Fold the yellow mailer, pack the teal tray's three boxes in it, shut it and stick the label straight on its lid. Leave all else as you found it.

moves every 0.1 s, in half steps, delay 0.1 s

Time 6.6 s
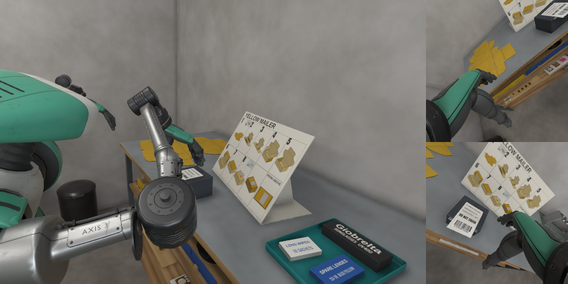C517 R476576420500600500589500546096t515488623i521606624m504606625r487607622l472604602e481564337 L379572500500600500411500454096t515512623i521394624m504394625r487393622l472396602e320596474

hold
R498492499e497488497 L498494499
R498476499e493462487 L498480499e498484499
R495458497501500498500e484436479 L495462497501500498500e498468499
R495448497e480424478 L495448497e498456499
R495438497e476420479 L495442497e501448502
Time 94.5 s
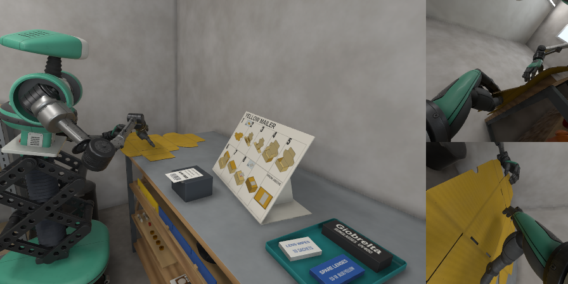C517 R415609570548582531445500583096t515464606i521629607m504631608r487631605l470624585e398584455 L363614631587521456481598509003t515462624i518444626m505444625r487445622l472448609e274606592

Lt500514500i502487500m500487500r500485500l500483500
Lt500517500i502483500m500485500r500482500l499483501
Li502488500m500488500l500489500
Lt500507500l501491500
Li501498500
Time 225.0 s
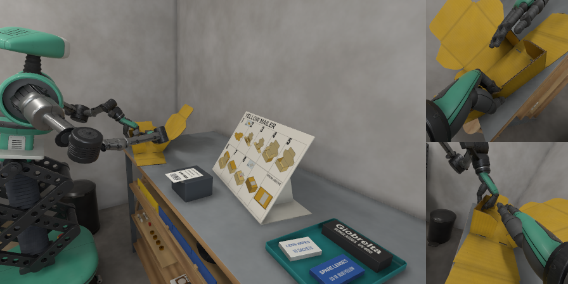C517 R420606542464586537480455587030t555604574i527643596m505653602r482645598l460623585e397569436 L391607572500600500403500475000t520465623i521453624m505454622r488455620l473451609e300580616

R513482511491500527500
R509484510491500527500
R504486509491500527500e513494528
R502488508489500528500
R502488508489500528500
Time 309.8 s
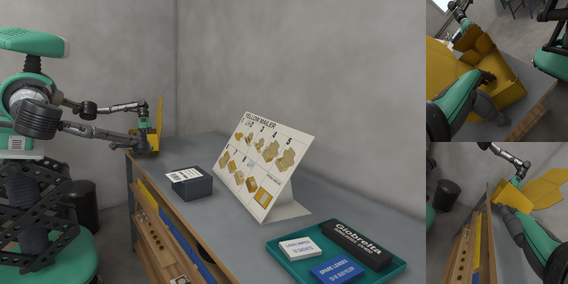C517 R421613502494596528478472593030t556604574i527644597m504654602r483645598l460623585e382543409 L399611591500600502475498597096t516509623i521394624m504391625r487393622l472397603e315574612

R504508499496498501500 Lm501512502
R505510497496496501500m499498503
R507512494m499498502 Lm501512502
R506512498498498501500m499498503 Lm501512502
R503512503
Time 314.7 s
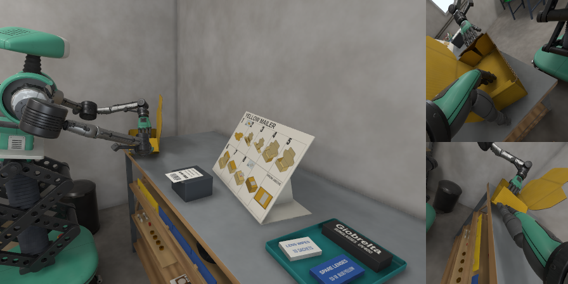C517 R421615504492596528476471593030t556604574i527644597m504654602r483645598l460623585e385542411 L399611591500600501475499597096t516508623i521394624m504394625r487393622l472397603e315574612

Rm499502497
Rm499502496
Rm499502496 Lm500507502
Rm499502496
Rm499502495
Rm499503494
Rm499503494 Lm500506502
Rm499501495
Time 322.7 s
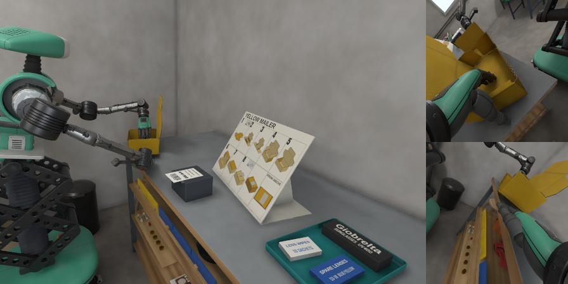C517 R424626495492595529475469592029t556604574i527644597m504652605r483645598l460623585e385543412 L399611591500600502475498597096t515508623i521394624m504393625r487393622l472397603e315574612

R497498513
R499498513 Lt499500500m499504502
R499498513498500501500
R499498511
R499498511
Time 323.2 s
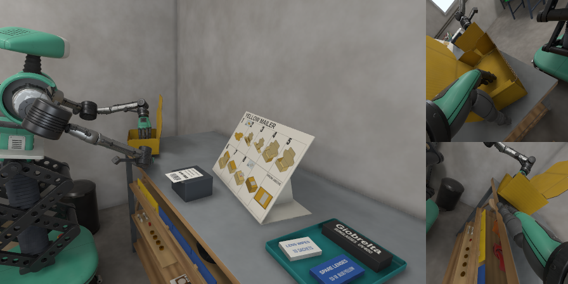C517 R423625498492595529475470592029t556604574i527644597m504652605r483645598l460623585e386543413 L399611590500600502475498597096t516508623i521394624m504393625r487393622l472397603e315574612

R499500513
R499502513
R499502513
R499502511
R499502511
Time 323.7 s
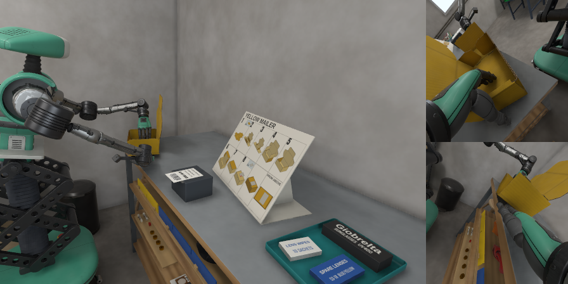C517 R423625501492595529475470592029t556604574i527644597m504652605r483645598l460623585e387543414 L399611590500600502475498597096t516508623i521394624m504393625r487393622l472397603e315574612

R499502513
R499500513
R499500511
R500496508498500499500
R500492506 Lm500504501
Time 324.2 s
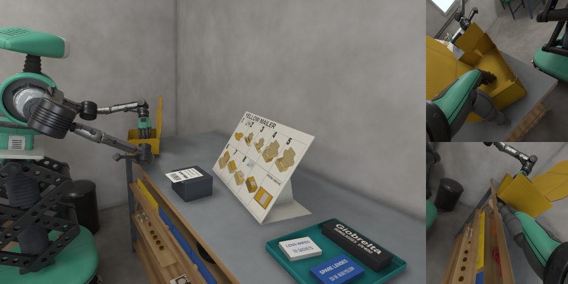C517 R422624504492596529475470592029t556604574i527644597m504652605r483645598l460623585e389543415 L399611590500600502475498597096t516508623i521394624m504393625r487393622l472397603e315574612

R501490504
R501490504r500497502
R502490506498500501500
R500490506i500498502r500501498
R500490506498500501500
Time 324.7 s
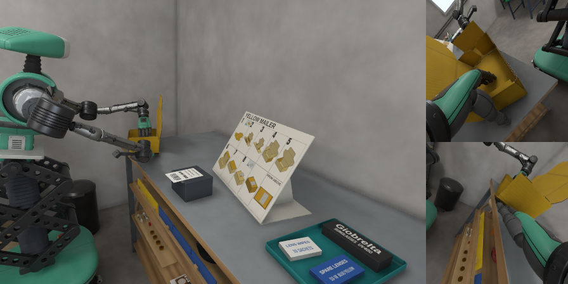C517 R422622505493596527475472593029t556604574i527643598m504652605r483642600l460623585e388543414 L399611590500600502475498597096t516508623i521394624m504393625r487393622l472397603e315574612

R499490504i500501498m500502497r500502498
R500490506i500502497m500500499 Lm500505502
R500490506498500501500
R502490506m500500499r500501499
R500490506m500504495
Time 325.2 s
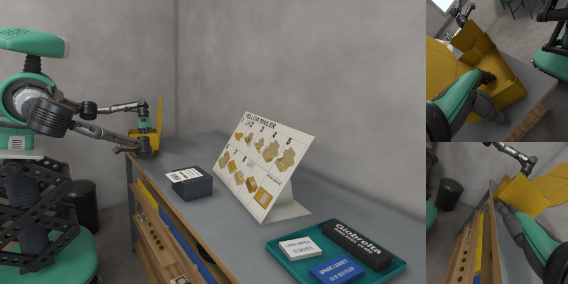C517 R421619506493596525475473593027t556604574i527643597m504649608r483644598l460623585e388542414 L399611590500600502475498597096t516508623i521394624m504393625r487393622l472397603e315574612

R500490508499500498500m500505494
R500492508i500501499r500502498
R500492508498500501500
R500492508498500501500m500504495
R498490509m500504494
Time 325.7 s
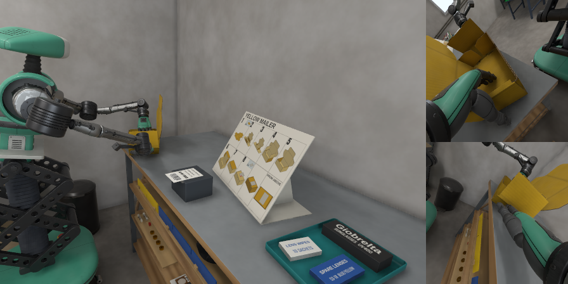C517 R421617508493597524475475593028t556604574i527643597m504650607r483645598l460623585e388542414 L399611590500600502475498597096t516508623i521394624m504393625r487393622l472397603e315574612

R498492509498500501500m500505493r499501499 Lm499505502
R499492511m500505492
R499494513m500506492
R499494513498500499500m500506491r500499500
R499494511m500506491r500499501
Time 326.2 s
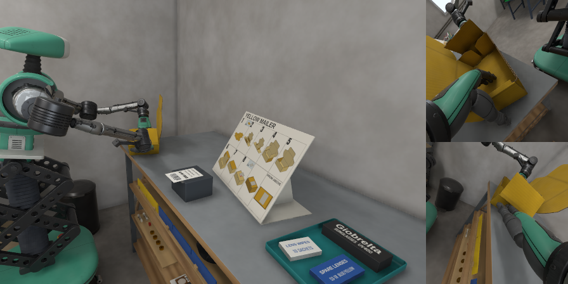C517 R420615510493597523475476594028t556604574i527644596m504650607r482646596l460623585e388542415 L399611590500600502475498597096t516508623i521394624m504394625r487393622l472397603e315574612

R499496511m500505491
R499496513m500505490
R499496513498500501500m500505491
R497496513m500506490
R498496515m500505494
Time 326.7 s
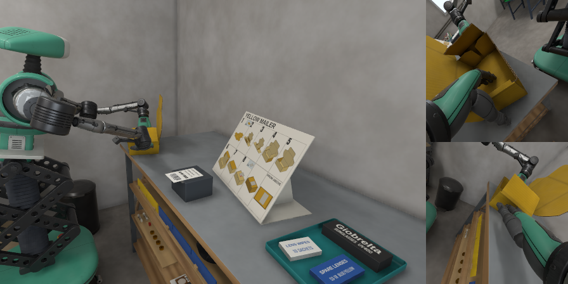C517 R419613513494598521475478594029t556604574i527644596m504652600r482645597l460623585e389541416 L399611590500600502475498597096t516508623i521394624m504394625r487393622l472397603e315574612

R500496515499500498500
R501498510m500502498
Rm500501499
Rm500501500
Rm500501500 Lm500505501
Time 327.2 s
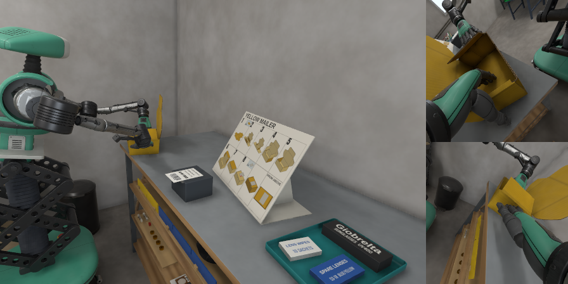C517 R419613515495598521475479594031t556604574i527644596m505655597r482645597l460623585e390541417 L399611590500600502475498597096t516508623i521394624m504394625r487393622l472397603e315574612

Rm500501501
hold
Rm500500501
Rm500501499
Rm499500500 Lm500505502
Rm500500501
hold
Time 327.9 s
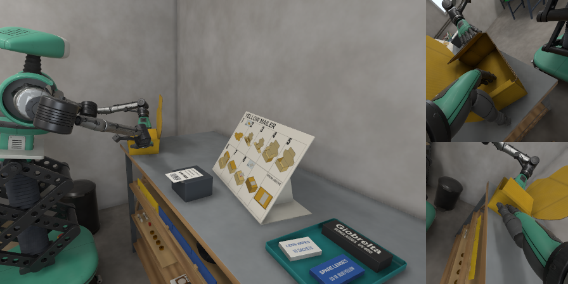C517 R419612515495598521475478594031t556604574i527644596m505655599r482645597l460623585e390541417 L399611590500600502475498597096t516508623i521394624m504393625r487393622l472397603e315574612

R502502501498500501500m500498502
hold
hold
hold
Rm499500500
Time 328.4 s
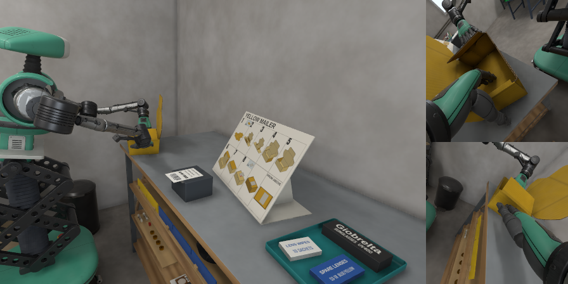C517 R419612515495598521475479594030t556604574i527644596m505653602r482645597l460623585e390541417 L399611590500600502475498597096t516508623i521394624m504393625r487393622l472397603e315574612

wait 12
Lm500506502
hold
hold
hold
hold
Rm500501500 Lt499499500
hold
hold
Rm500502497
Rm500501498
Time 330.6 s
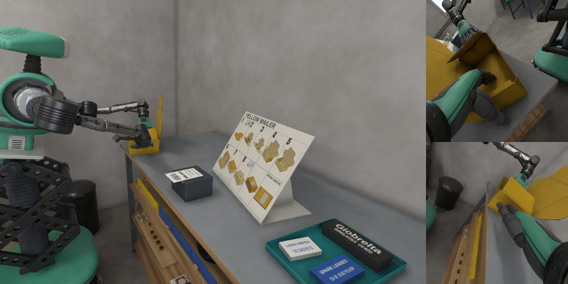C517 R419613515495598520475479594030t556604574i527644596m504653603r482645597l460623585e390541417 L399611590500600502475498597096t515507623i521394624m504394625r487393622l472397603e315574612

Rm500501499
Rm500502497
hold
hold
Rm499503496 Lm499506502
Rm499504495 Lt500501500
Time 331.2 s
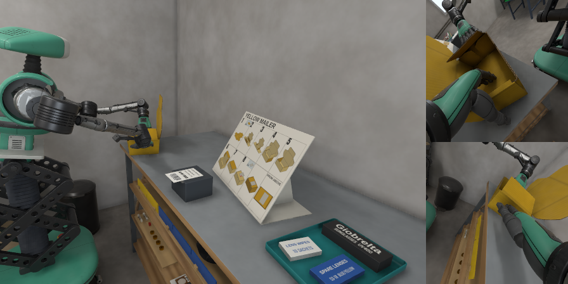C517 R419612515495598521475479594029t556604574i527644596m504651605r482645597l460623585e390541417 L399611590500600502475498597096t515507623i521394624m504394625r487393622l472397603e315574612

hold
Rm500504494 Lt501500500
Rm500504494
Rm500504493 Lm500505502
Rm500504493
Rm500504493
Rm500504492
Rm500505491
Rm500505490 Lt499499500
Rm500504492
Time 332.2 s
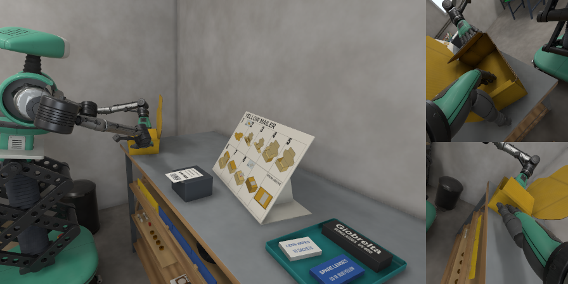C517 R419613515495598520475479595030t556604574i527644596m504654600r482645597l460623585e391541417 L399611590500600502475498597096t516509623i521394624m504394626r487393622l472397603e315574612

hold
R503502495 Lm499505501
R505502486502500501500m500502499
R509504473505500503500
R514504459507500502500m500500501
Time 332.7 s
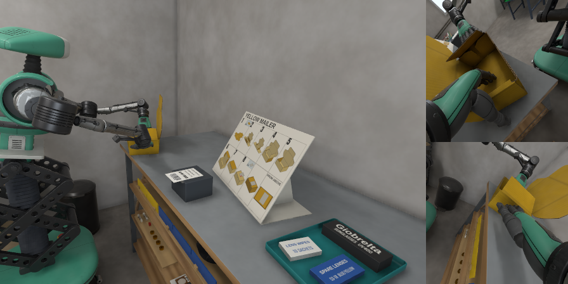C517 R419613513494598521475478594032t556604574i527644596m504657594r482645597l460623585e390541416 L399611590500600502475498597096t515509623i521394624m504393625r487393622l472397603e315574612

R519502445507500504500m500500501
R522496432509500504500m500499502
R521486437514500505500m500498504
R518472456518500506500m500498504
R513460478520500505500m500498504 Lm500505502
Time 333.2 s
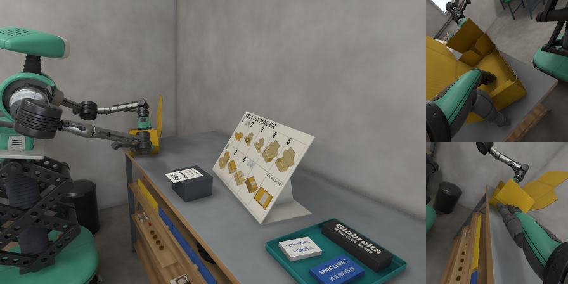C517 R423610499491595531476468592031t556604574i527644596m504656598r482645597l460623585e382542410 L399611590500600502475498597096t515509623i521394624m504393625r487393622l472397603e315574612

R511454493518500506500m500498503
R506456500514498505500
R506466500509498504500 Lm500506502
R506480500505500503500
R504492501
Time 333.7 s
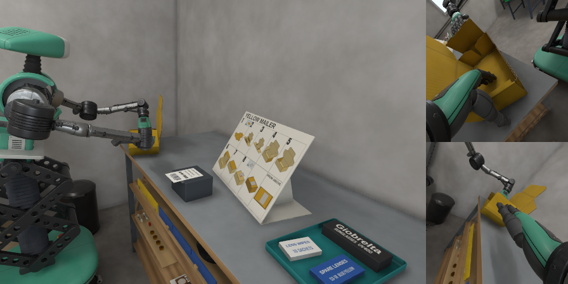C517 R425600498488589543476455586030t556604574i527644596m504654601r482645597l460623585e379542407 L399611590500600502475498597096t515509623i521394624m504393625r487393622l472397603e315574612

hold
Lt500499500
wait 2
Ri500500501
Rt510492504i499495506m500498503
Rt523467521i497487514m500487512r501494506l501499501
Rt514437538i496472522m500476518r503485514l504495507
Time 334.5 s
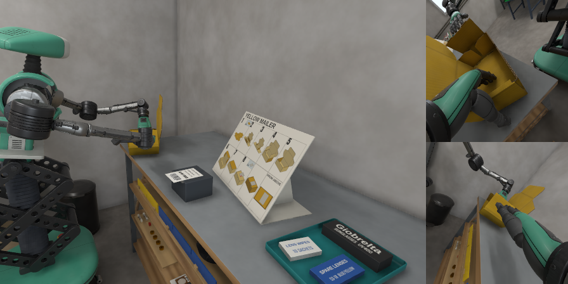C517 R425599498488589543477455586032t561600577i526641600m504652603r482645597l460623585e379542407 L399611590500600502475498597096t515508623i521394624m504394625r487393622l472397603e315574612

Rt480414545i496473519m500462519r504477517l508488512
Rt441414530i497478513m500466512r504469517l509486513 Lt501500501
Rt450443512i499489505r503477511l507490508
Rt467471499r502486506l504496503
Rt488490497l502496503
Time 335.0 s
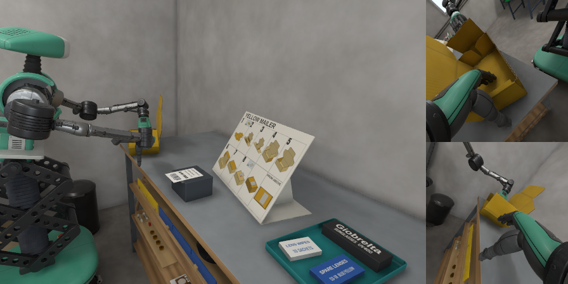C517 R425599498488589543477455586096t524494625i521607624m505608625r487610621l470608600e379542407 L399611590500600502475498597096t516511623i521394624m504393625r487393622l472397603e315574612

Rt493496498 Lt500497500
hold
Rt498499500 Lt499498500
hold
hold
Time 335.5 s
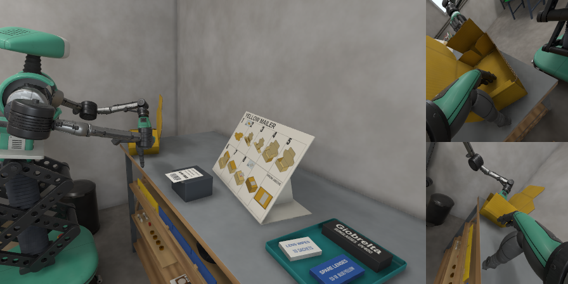C517 R425599498488589543477455586096t515487623i521606624m505607625r488607622l471605602e379542407 L399611590500600502475498597096t516509623i521394624m504394625r487393622l472397603e315574612

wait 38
Lm500506501
hold
hold
hold
Lm500506502
hold
hold
hold
hold
hold
hold
hold
hold
hold
hold
hold
hold
hold
hold
hold
hold
Lm500507502
Lt499499500
hold
Lm500507502
Lm500507503
hold
hold
L499522498507500504500
L499520498t500499501m500506502
hold
hold
Lm499506501
Lt501498500
hold
L499520498
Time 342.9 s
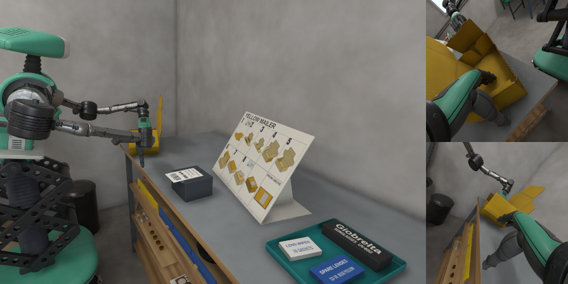C517 R425599498488589543477455586096t515488623i521606624m505607625r488607622l472605602e379542407 L399611590500600502475499597096t515509623i521394624m504394626r487393622l472397603e315574612

Lt500498501
Lt500499501
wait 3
Lt500499500
Lt500499500
R502500501t500503501i500497501m499496500r500497500l501498501
R501498510502500501500t500509501i500491501m499490500r500491500l501493504 Lm500506501
R499494521505498503500t500511501i500489501m500488500r500489500l501492504
R496490532507496504500t500511500i500488500m500488500r500489500l500493504 Lt500499500
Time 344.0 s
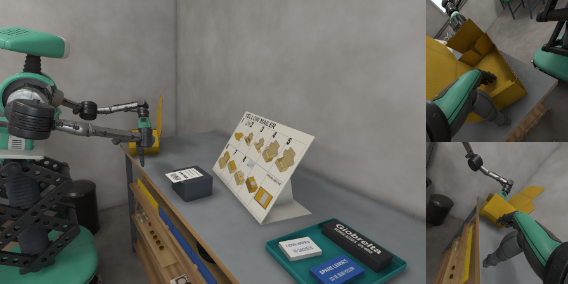C517 R425599499487589544477454586091t515494624i521599626m504600625r488600622l472600604e379542407 L399611590500600502475498597096t516509623i521394624m504394625r487393622l472397603e315574612

R494486541508496506500t500512500i500489500m500488500r500489500l500492504 Lm500506502
R489482552510496508500i500494500m500493500r500494500l500493503
R488480557513496509500t500514500i499494500m500496500r500493500l500492502 Lt500499501
R491486544510496506500t500502500i500499500m500498500r500499500l500496501
R497492528505498505500t500505500i500497500m500498500r500495500l500496500e513504511
